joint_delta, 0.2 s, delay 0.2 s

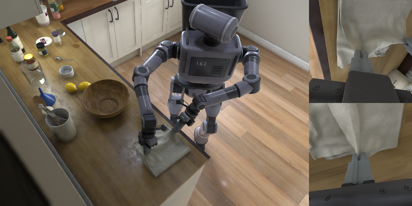R joints 98 30 -104 48 -85 75 -114, 645 -324 76, 23 -4 -97, 72 68 15, 4. L joints 100 -8 -105 66 -84 45 -63, 509 -175 85, 30 -49 -82, 55 -61 57, 3. Torso joints 388. Camera 1218 -273 1193, -62 -2 -78, -7 100 2

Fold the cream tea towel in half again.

R492506499494508516492496 L487494496504494487511501
